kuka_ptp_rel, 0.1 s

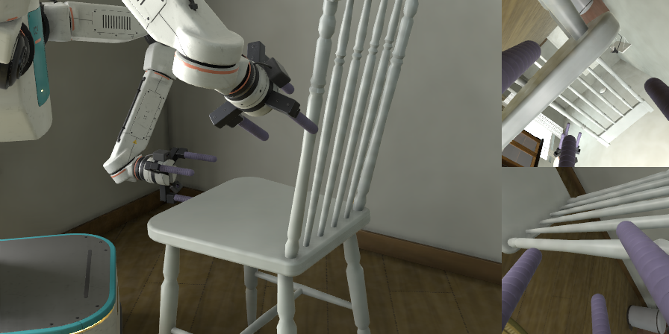R joints 162 26 -40 105 80 -75 -35, 567 -472 748, 60 59 -54, 17 57 81, 86. L joints 89 18 15 121 -94 120 -105, 478 64 458, 80 -60 -1, 52 69 50, 116. Torso joints 379. Camera 315 -1495 1024, 17 93 -33, 98 -19 -2

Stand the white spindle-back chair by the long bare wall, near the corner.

R: PTP_REL {A1 -1.14, A2 1.09, A3 1.17, A4 -1.44, A5 -0.22, A6 -0.33, A7 -0.11}
L: PTP_REL {A1 0.18, A2 -1.16, A3 0.41, A4 -1.03, A5 1.76, A6 -0.68, A7 1.22}
